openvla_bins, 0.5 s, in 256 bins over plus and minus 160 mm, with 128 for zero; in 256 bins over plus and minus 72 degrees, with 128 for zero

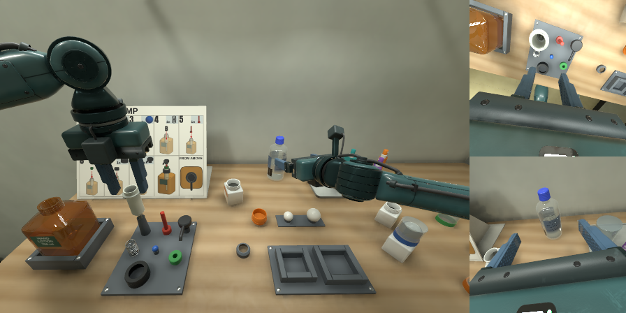R 179 10 533, -20 -16 97, 98 -11 18, 105. L -203 57 351, 0 87 50, 100 -4 6, 42. Base. Head -5 30. Camera 464, 0 -87 -50

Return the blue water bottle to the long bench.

135 119 88 128 128 128 242 128 128 128 128 128 128 98 128 128 128 128 128
